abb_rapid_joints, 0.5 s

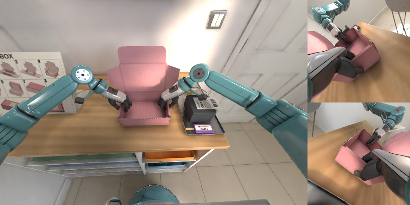R joints 73 36 -64 95 91 -71 -37, 495 -89 44, 0 0 -100, 4 100 0, 4, tips 16 44 123, 21 62 124, 4 63 121. L joints 68 41 -55 96 93 -78 -45, 494 143 45, 0 0 -100, 0 100 0, 4, tips 16 -44 122, 21 -63 124, 4 -63 123. Torso joints 259. Base. Camera 166 -3 452, 67 -3 -74, -4 -100 0
T_ROB_R: MoveAbsJ [73.4,35.7,-63.6,95.2,91.2,-71.4,-36.9], vmax, fine, tool0;
T_ROB_R: g_MoveTo 3.6;
T_ROB_R: Set_thumb [15.5,43.6,122.7];
T_ROB_R: Set_index [21.2,61.9,124.2];
T_ROB_R: Set_middle [4.2,62.6,121.0];
T_ROB_L: MoveAbsJ [68.2,40.8,-55.3,95.5,93.2,-77.6,-45.2], vmax, fine, tool0;
T_ROB_L: g_MoveTo 3.7;
T_ROB_L: Set_thumb [15.8,-44.3,122.2];
T_ROB_L: Set_index [20.7,-62.6,124.0];
T_ROB_L: Set_middle [4.3,-63.3,122.9];
Set_torso [259.0];
Set_base [0.0,0.0,0.0];

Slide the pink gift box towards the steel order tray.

T_ROB_R: MoveAbsJ [73.5,34.0,-64.1,94.4,90.2,-70.9,-36.0], vmax, fine, tool0;
T_ROB_R: g_MoveTo 0.0;
T_ROB_R: Set_thumb [19.4,67.4,110.6];
T_ROB_R: Set_index [20.6,49.0,119.4];
T_ROB_R: Set_middle [4.6,52.3,115.8];
T_ROB_L: MoveAbsJ [67.5,42.0,-54.7,94.9,94.1,-77.8,-47.1], vmax, fine, tool0;
T_ROB_L: g_MoveTo 0.0;
T_ROB_L: Set_thumb [18.9,-68.5,109.8];
T_ROB_L: Set_index [19.9,-49.1,119.3];
T_ROB_L: Set_middle [4.6,-56.0,119.8];
Set_base [0.2,-0.4,0.0];
